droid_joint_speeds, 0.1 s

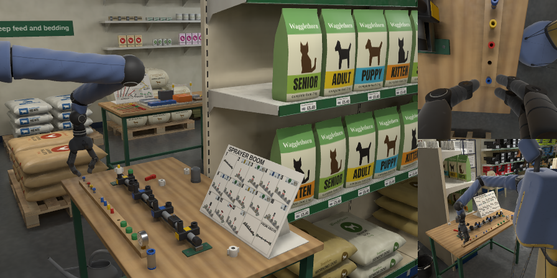R joints 81 52 -107 115 -70 -15 14, 615 -303 924, 0 0 -100, -72 69 1, 32, tips 0 -28 177, 15 27 178, -15 26 178. Torso joints 893. Base. Camera -946 -1317 1584, 93 23 -28, 24 -97 -1

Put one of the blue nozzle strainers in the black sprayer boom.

[0.00, 0.00, 0.00, 0.00, 0.00, 0.00, 0.00, 0.82, 0.000, 0.037, 0.000, 0.000, -0.043, 0.000, 0.000, -0.051, 0.000, 0.000, 0.000, 0.000, 0.00]
